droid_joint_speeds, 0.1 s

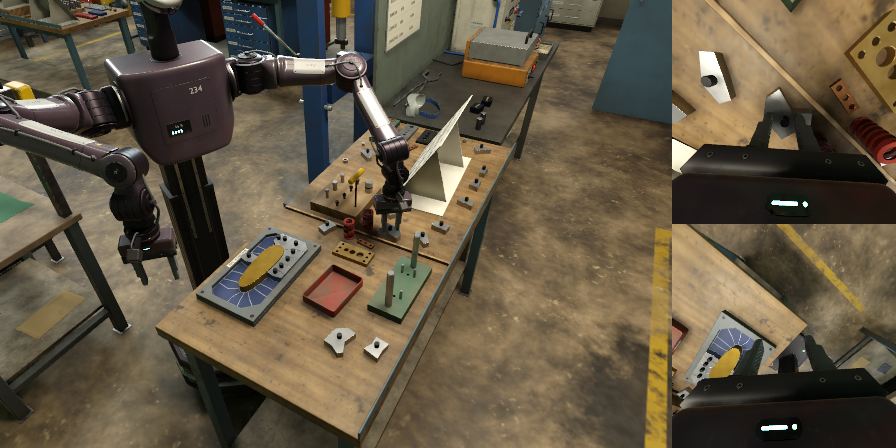R joints 125 45 -130 107 -70 19 -13, 476 -242 1082, 0 1 -100, -36 -93 -1, 59. L joints 92 60 -124 75 -59 9 -100, 487 458 894, 0 0 -100, -45 -89 0, 32. Torso joints 828. Base. Camera 1315 -316 1826, -64 43 -63, 57 82 -2

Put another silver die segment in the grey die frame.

[0.00, 0.00, 0.00, 0.00, 0.00, 0.00, 0.00, 0.46, 0.00, 0.00, 0.00, 0.00, 0.00, 0.00, 0.00, 1.00, 0.000, 0.000, 0.000, 0.00]
